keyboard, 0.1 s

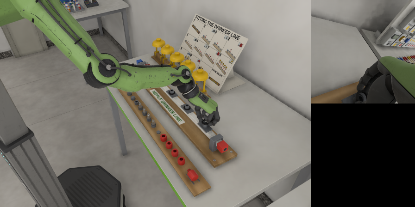R 153 682 714, 0 100 0, 91 0 -41, 21, tips 15 28 124, 24 62 125, 6 66 125, -10 43 56. Base. Camera 786, -4 63 77, 100 7 0

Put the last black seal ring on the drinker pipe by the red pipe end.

> f1 x15
